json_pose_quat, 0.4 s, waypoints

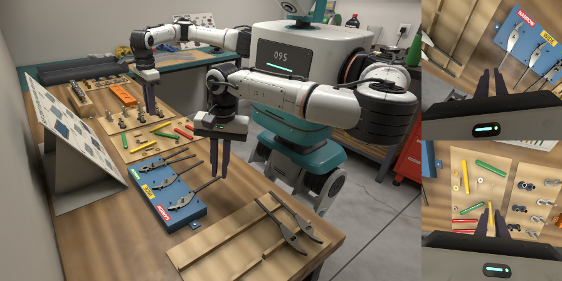R 422 -363 93, 0 0 -100, 0 -100 0, 18. L 421 74 79, 1 0 -100, 67 -75 0, 15. Base. Camera 763 508 521, -50 -69 -53, -81 58 1
{"right": {"position": [0.422, -0.363, 0.093], "rotation": [0.000, -1.000, 0.002, 0.000], "gripper": 0.018}, "left": {"position": [0.421, 0.074, 0.079], "rotation": [0.001, 0.934, 0.357, 0.004], "gripper": 0.015}, "base": [0.000, 0.000, 0.000]}

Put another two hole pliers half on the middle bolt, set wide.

{"right": {"position": [0.422, -0.362, 0.093], "rotation": [0.000, -1.000, 0.002, -0.001]}, "left": {"position": [0.391, 0.167, 0.078], "rotation": [-0.002, 0.817, 0.577, 0.002]}}
